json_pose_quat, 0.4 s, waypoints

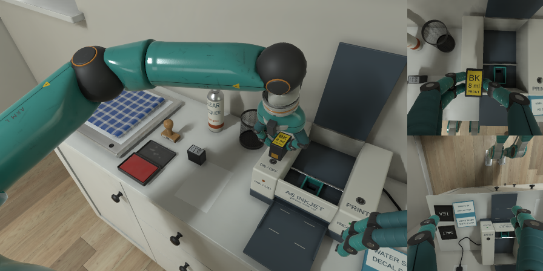R 400 -320 1073, 0 0 -100, 0 100 0, 126, tips 0 -75 146, 12 74 147, -12 74 147. L 598 -81 992, 34 -1 -94, -2 -100 0, 24, tips 0 19 145, 12 -22 146, -12 -22 146. Camera 179 -197 1422, 56 44 -70, 58 -81 -5
{"right": {"position": [0.400, -0.320, 1.073], "rotation": [0.001, 0.000, 1.000, 0.000], "gripper": 0.126, "thumb": [0.000, -0.075, 0.146], "index": [0.012, 0.074, 0.147], "middle": [-0.012, 0.074, 0.147]}, "left": {"position": [0.598, -0.081, 0.992], "rotation": [0.003, 0.985, -0.010, 0.172], "gripper": 0.024, "thumb": [0.000, 0.019, 0.145], "index": [0.012, -0.022, 0.146], "middle": [-0.012, -0.022, 0.146]}}

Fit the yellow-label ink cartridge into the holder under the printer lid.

{"left": {"position": [0.602, -0.166, 0.972], "rotation": [0.003, 0.985, -0.002, 0.174], "gripper": 0.009, "thumb": [0.000, -0.004, 0.135], "index": [0.012, -0.003, 0.139], "middle": [-0.012, -0.003, 0.139]}}
